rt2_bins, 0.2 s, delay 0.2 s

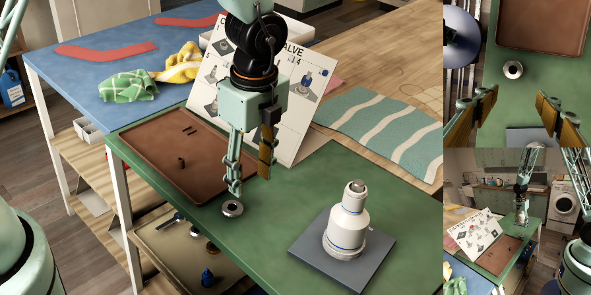R 526 -230 125, 0 -2 -100, 99 -14 0, 74. Camera -86 -675 793, 60 52 -61, 66 -76 0

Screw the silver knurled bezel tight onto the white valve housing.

0 126 135 114 128 128 139 147
